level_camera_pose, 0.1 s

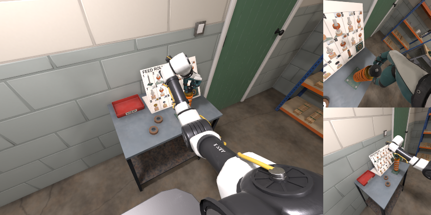R 155 508 625, 0 100 0, 79 0 61, 39, tips 7 20 124, 27 72 125, 7 75 125, -9 40 58, -22 40 53. Base. Head -26 46. Camera 753, 0 73 68, 100 0 0
R539627406500600500579500561039t500500500i500500500m500500500r500500500l500500500 B500500500 E500500

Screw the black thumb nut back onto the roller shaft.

R539627406500600500540500592042t499498499i500503500m500503500
